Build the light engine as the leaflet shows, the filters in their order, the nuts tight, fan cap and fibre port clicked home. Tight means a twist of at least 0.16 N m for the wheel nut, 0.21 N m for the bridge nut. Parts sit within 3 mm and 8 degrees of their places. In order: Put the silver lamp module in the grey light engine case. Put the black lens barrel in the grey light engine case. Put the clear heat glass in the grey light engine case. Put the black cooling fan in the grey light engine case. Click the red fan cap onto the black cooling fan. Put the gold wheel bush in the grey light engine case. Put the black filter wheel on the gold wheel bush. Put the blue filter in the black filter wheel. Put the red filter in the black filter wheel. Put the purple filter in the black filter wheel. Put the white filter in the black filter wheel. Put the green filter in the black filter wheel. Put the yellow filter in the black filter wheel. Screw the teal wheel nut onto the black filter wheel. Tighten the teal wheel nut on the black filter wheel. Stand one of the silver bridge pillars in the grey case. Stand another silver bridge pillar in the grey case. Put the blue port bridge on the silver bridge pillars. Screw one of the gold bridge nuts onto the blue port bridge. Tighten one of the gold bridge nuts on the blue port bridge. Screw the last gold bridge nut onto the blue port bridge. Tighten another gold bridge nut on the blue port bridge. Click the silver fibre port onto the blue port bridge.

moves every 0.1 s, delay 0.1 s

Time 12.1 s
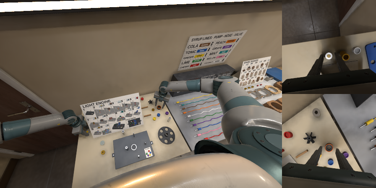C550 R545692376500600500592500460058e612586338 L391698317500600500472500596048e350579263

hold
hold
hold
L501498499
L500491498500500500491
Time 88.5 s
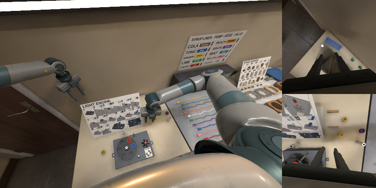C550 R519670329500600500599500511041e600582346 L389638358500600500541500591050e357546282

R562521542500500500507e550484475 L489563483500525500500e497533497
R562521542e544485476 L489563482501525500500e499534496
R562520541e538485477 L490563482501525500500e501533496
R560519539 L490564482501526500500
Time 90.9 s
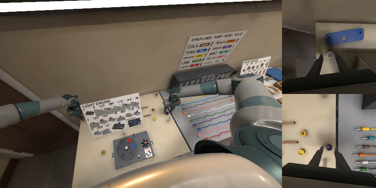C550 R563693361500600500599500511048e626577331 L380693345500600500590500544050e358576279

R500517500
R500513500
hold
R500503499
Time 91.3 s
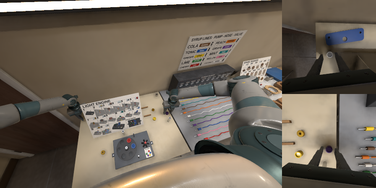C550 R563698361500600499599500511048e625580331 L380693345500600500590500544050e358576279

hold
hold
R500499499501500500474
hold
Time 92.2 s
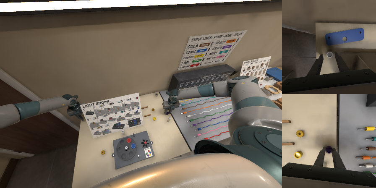C550 R563699361500600500599500511028e625580331 L380693345500600500590500544050e358576279

R490477490
R479476479e497494505
R467477468e491497509
R458478460
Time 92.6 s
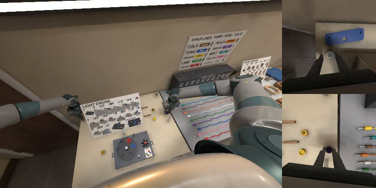C550 R560693359500600500599500511028e626578331 L380693345500600500590500544050e358576279

R452478454
R450479451
R448480448
R447481448
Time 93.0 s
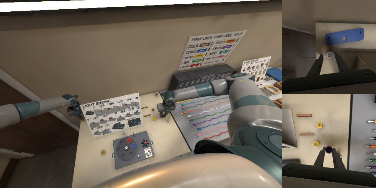C550 R546686345500600501599500511028e621579335 L380693345500600500590500544050e358575279

R448480448e458517521
R449480448
R450480447
R450481446
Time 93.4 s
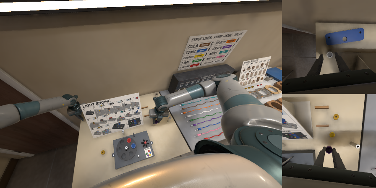C550 R530680329500600501599500511028e609585341 L380693345500600500590500544050e358575279

R450481447
R450481447
R450481447
R449481447e420522508
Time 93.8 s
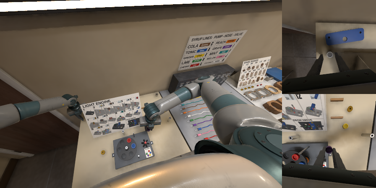C550 R513674312500600500599500511028e590593346 L380693345500600500590500544050e358575279

R448480447
R449480447
R450480448
R452481448
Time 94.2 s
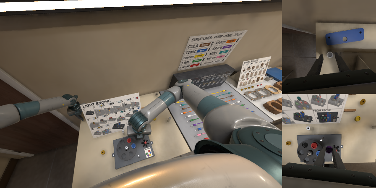C550 R497668296500600500599500511028e563600347 L380693345500600500590500544050e359575279

R453485450e415501488
R456491452e422497486
R464507462
R474522471
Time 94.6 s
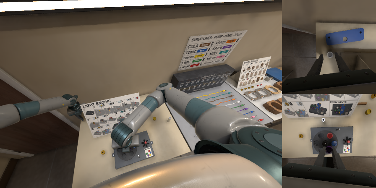C550 R481663280500600501599500511028e536603343 L380693345500600500590500544050e359575279

R485529483
R494528492
R499519497
R500510499
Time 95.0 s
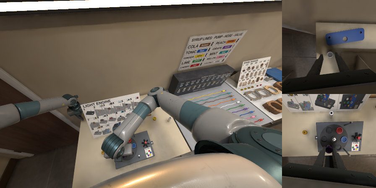C550 R475671273501600500599499511028e527608338 L381693345500600500590500544050e359575280

hold
hold
hold
hold
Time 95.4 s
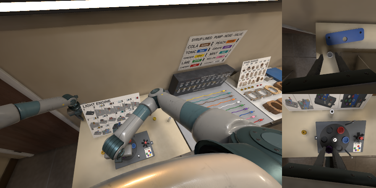C550 R474673273500600500599500511028e528609337 L381693345500600500590500544050e359575279

hold
hold
R503500500
hold
hold
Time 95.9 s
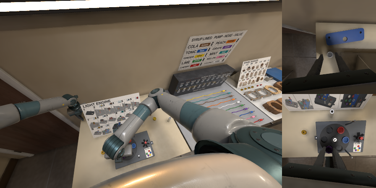C550 R474673273500600500599500511028e528609337 L381693345500600500590500544050e359575279

R502499499
R502499499
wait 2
R501502499 L502503499
R501505499 L504508500
R501508499 L504513500
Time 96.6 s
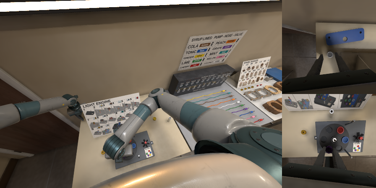C550 R475674273500600500599500511028e528609337 L381693345500600500590500544050e359576279

R501508499 L503514500
R501508499 L502511500
R501507499 L501506500
hold
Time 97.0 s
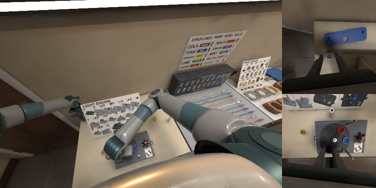C550 R475676272500600500599500511028e529610337 L381698345500600500590500544050e361579280

hold
hold
L501499499500500500472
hold
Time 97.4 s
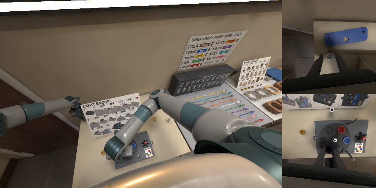C550 R475677272500600500599500511028e529611336 L381699346500600500590500544050e361579281

hold
hold
hold
L501499499500500500492
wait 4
L502499499
hold
L503499499
hold
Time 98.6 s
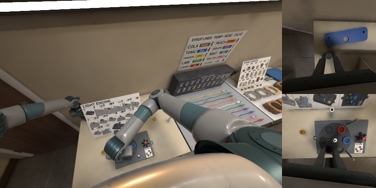C550 R475677273500600500599500511028e529611336 L381699346501600500590500544028e361579281

hold
hold
R501500500500500500515 L502490499
R501499500500500500508 L502479499
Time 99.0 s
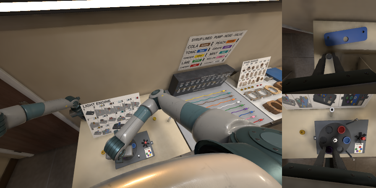C550 R475677273500600500599500511028e529611336 L382699346501600500590500544028e361579281

R501491500 L502463500e490475496
R502481502 L502450499
R502467509500499500500 L502442499
R503457519500498500500 L501439500
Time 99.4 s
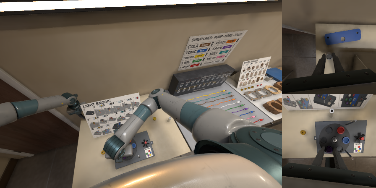C550 R475674273500600500599500511036e529609337 L382687346500600500590499544028e358573279

R504455535501496501500 L501438500
R505458549501495501500 L501437500
R506461560501494501500 L502436499
R506462564501494501500 L502436498e491466490
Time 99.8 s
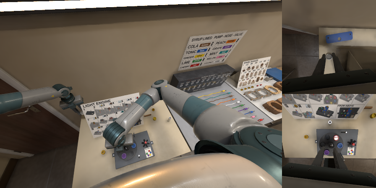C550 R476661285499600501599500515036e532599345 L382668346500600500590499544028e354562276

R505463565501493500500 L501437498e493467492
R505464564502493500504 L501437498e494468492
R504465564502493501500e538459518 L502438497e495470493
R504465565502494501500 L505438496500499500500e497472494
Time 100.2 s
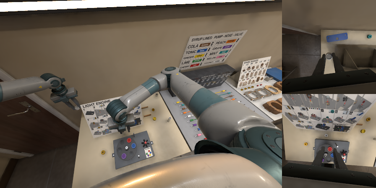C550 R476649306499600502597501523040e543583354 L382648345501600500590499544028e350551272

R505465566502494501500 L513442490500498500500e497472492
R506463567502494501500 L524448484500496500500
R506464567502493501500 L539464475499494500500
R506464567502493501500 L551481468499492500500
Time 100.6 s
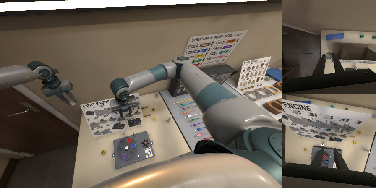C550 R478638327498600503596501530040e555571358 L386630342500600501588499547028e349541268

R506465567502493501500 L558499464499491500500
R505467568502493501503 L560511463499490500500
R505476570502493501500 L560521462499490499500
R505487571502492501500 L559527461500490499500e512512521
